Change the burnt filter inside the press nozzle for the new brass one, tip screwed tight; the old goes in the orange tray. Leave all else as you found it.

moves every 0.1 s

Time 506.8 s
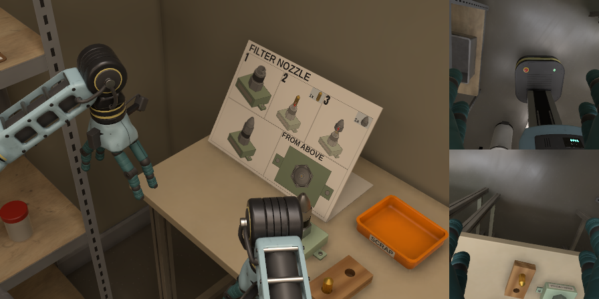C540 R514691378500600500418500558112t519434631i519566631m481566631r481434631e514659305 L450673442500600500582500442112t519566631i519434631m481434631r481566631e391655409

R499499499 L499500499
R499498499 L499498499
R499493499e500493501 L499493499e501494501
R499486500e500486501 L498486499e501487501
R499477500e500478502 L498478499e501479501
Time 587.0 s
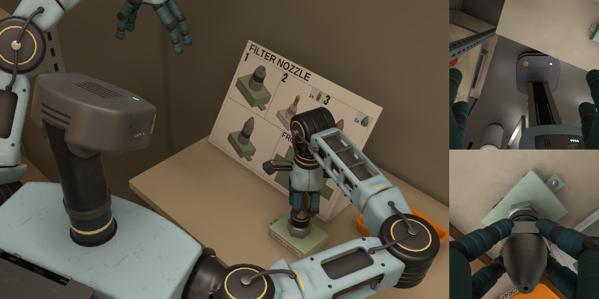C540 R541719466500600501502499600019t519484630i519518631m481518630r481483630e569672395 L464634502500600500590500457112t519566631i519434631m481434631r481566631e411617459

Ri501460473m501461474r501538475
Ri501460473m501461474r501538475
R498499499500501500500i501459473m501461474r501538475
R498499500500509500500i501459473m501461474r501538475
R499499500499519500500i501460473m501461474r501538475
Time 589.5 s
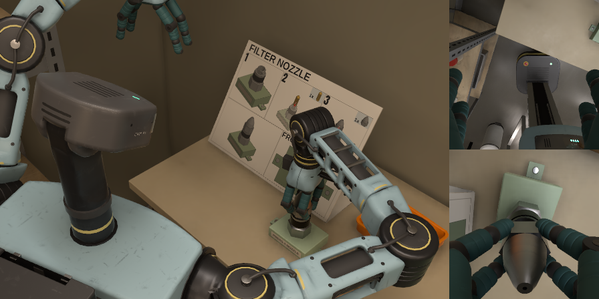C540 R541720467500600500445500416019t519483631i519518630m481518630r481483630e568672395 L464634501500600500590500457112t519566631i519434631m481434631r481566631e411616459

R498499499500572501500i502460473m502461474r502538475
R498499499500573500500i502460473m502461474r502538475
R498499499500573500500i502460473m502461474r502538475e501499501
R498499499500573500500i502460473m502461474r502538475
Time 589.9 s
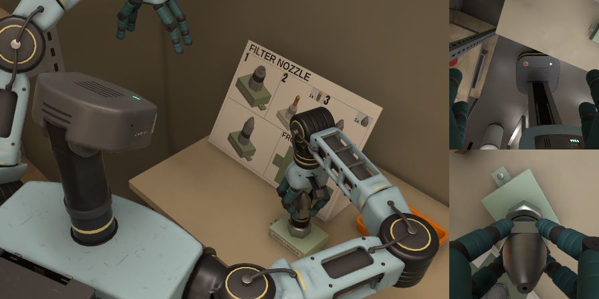C540 R541720467500600500400500491019t519483631i519518630m481518630r481483630e568672395 L464634501500600500590500457112t519566631i519434631m481434631r481566631e411616459

R498499499500568500500i502460473m502461474r502538474
R498500499500562500500t499521490i502466480m502467481r502532481
R498500499500545500500t500508497i501486495m501486495r501513495
Rt500499500i500501500m500501500r500499500
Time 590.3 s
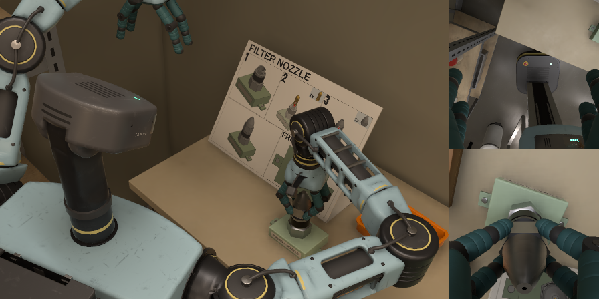C540 R541720466500600500414500551020t519482631i519518631m481518630r481482631e568672395 L464634501500600500590500457112t519566631i519434631m481434631r481566631e411616459

Rt500497500i500503500m500503500r500497500
Rt500496500i500505500m500505500r500496500
Rt500491500i500510500m500510500r500492500
Rt500490500m500510500r500491500
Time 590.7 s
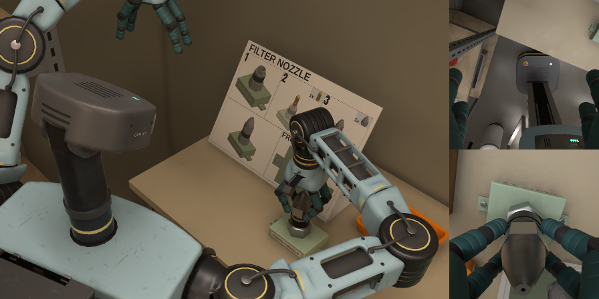C540 R541720466500600500417500556034t519475631i519525631m481525631r481476631e568672395 L463634501500600500590500457112t519566631i519434631m481434631r481566631e411616459

Rt500494500i500505500m500505500r500493500
R499499499500498500500r500497500
R499499499500479500500t500501500
R499499500500457500500r500501500
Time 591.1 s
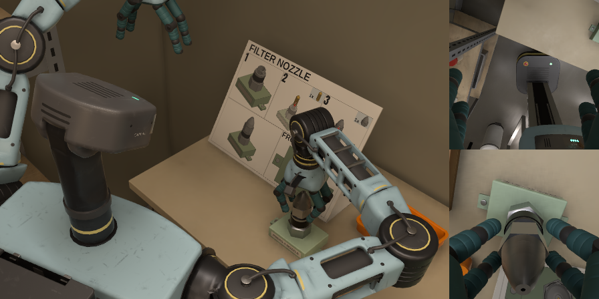C540 R541720466500600500411500547041t519471631i519528631m481529631r481471631e568672395 L463634501500600500590500457112t519566631i519434631m481434631r481566631e411616459

R499499500501438500500
R499499500501429500500e501498500
R500499499500426500500
R499499499500425499500
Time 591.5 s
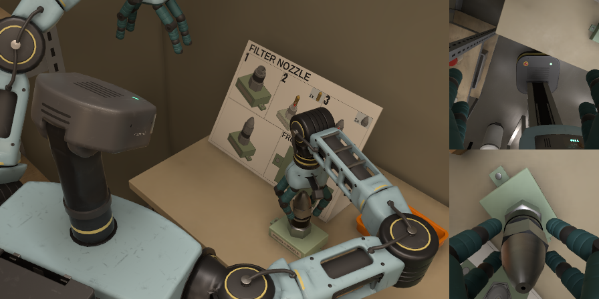C540 R541720467500600500404500473040t519472631i519528631m481529631r481472631e568672395 L463634501500600500590500457112t519566631i519434631m481434631r481566631e411616459

R499499499500424499500
R499499499500424500500
R499499499500424500500
R499499499500425500500
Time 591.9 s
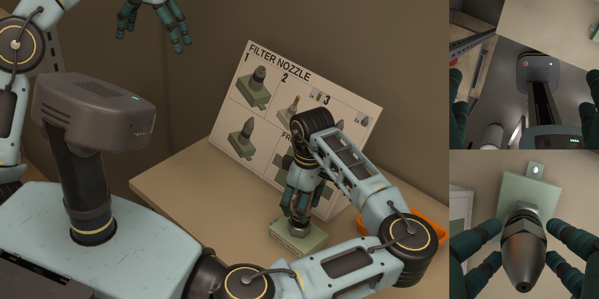C540 R541720467500600500447500415040t519472631i519528631m481529631r481472631e568672395 L463634501500600500590500457112t519566631i519434631m481434631r481566631e411616459

R499499499501425500500
R499499499501425500500e501498501
R499499499500424500500
R499499499500424500500
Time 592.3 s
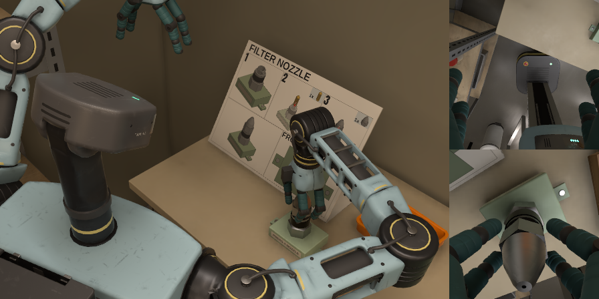C540 R541720466500600500536500407040t519472631i519528631m481529631r481472631e568672395 L463634501500600500590500457112t519566631i519434631m481434631r481566631e411616459

R499499499500424500500
R500499500501425500500
R500499500501425500500
R499499499500425500500
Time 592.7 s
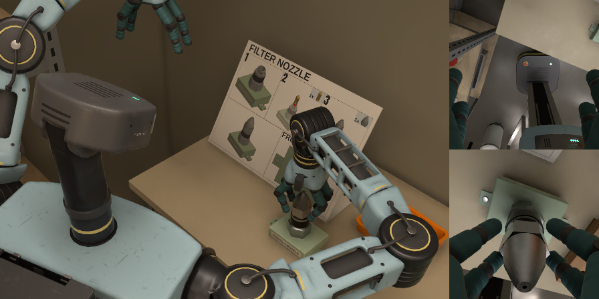C540 R541720467500600500593500464040t519472631i519528631m481529631r481472631e568672395 L463634501500600500590500457112t519566631i519434631m481434631r481566631e411616459

R499499499500424500500
R499499499500424500500e500498501
R499499499500424500500
R499499499500425500500
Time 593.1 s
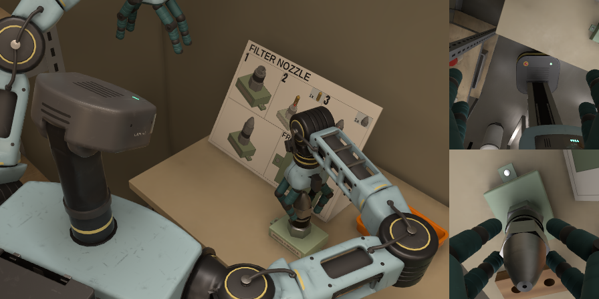C540 R541719466500600500589500545040t519472631i519528631m481529631r481472631e568672395 L463634501500600500590500457112t519566631i519434631m481434631r481566631e411616459

R499499499500425500500
R499499499500426500500t500504500i500496500m500496500r500504500
R499499500500433500500
R499500500500444500500t500504500i500496500r500505500
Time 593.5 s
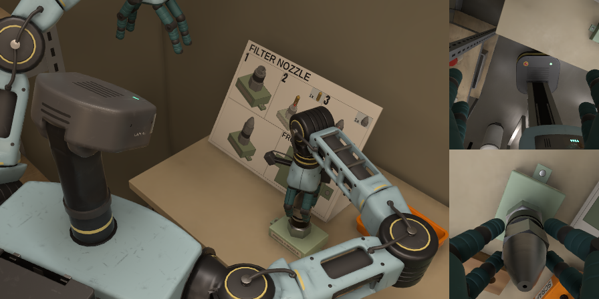C540 R541719467500600500532500595034t519475631i519526631m481526631r481475631e568672395 L463634501500600500590500457112t519566631i519434631m481434631r481566631e411616459

R499500499500462500500t500504500i500496500m500496500r500504500
R499499499500479500500t500504500i500496500m500496500r500504500
Rt500504500i500496500r500504500
Rt500504500i500496500m500496500r500504500
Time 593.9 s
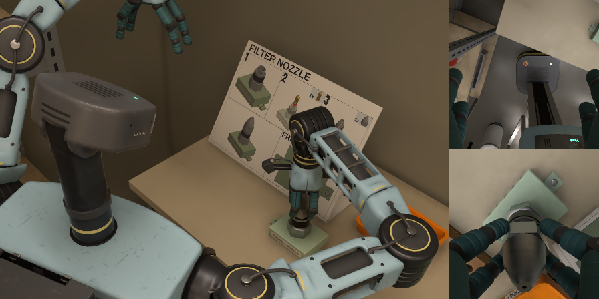C540 R541719466500600500507500600026t519480631i519521631m481522631r481479631e568673396 L463634501500600500590500457112t519566631i519434631m481434631r481566631e411616459

Rt500504500i500496500m500496500r500504500
Rt500504500i500496500r500499500
R499500500500502500500t500504499i500493498m500493498r500507498
R500500500500518500500t500515493i500477490m500477490r500524489
R500500499500537500500t500524487i500465480m500464480r500537479
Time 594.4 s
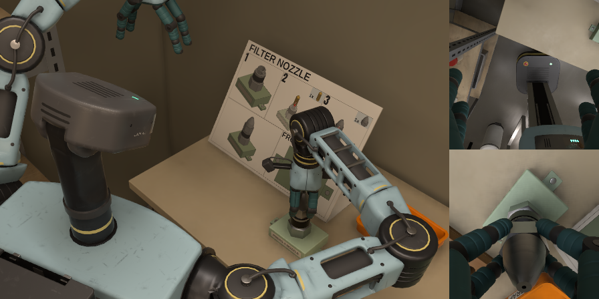C540 R541720467500600500515500599019t519482630i519518630m481519630r481481630e568673396 L463634501500600500590500457112t519566631i519434631m481434631r481566631e411616459

R501499499500555500500e501498500
R501499499500566500500t499524488i500464479m500464479r500536478
R501499499500572500500t499525487i500462476m500462477r500539476
R500499499500575500500
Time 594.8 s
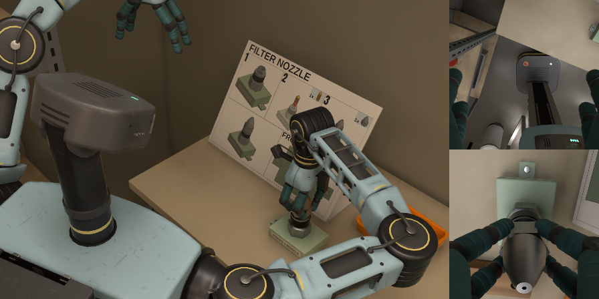C540 R541720467500600500576500565018t519483630i519517630m481518630r481482630e568672395 L463634502500600500590500457112t519566631i519434631m481434631r481566631e411616459

R500499499500576500500
R500499499500576500500
R500499499500576500500e500498502
R500499499500576500500
